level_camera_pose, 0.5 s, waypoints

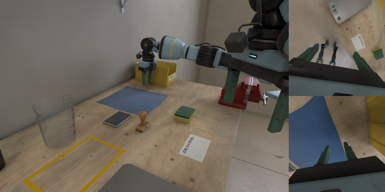R 24 342 998, -1 100 -2, 61 2 79, 44. L 212 165 327, 0 100 0, -26 0 97, 110. Camera 403, 1 40 92, 100 -2 0
R506585499499600498561502579044 L553541332500600500474500597110

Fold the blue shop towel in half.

R506587500
